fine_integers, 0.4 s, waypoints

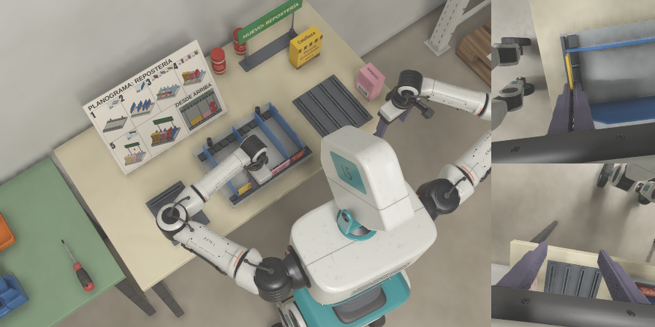R 349 -329 191, 0 0 -100, -19 98 0, 85. L 410 120 88, 0 2 -100, 99 17 0, 3. Base. Camera -216 402 1852, 36 -15 -92, -44 -90 -3
34931,-32928,19134,3077,-31264,36,8489,41044,12039,8777,-20222,-23893,-212,298,0,0,0

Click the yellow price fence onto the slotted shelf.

34939,-32956,19117,3075,-31262,34,8489,40953,12307,7777,-20242,-23924,-190,0,0,-1,-1
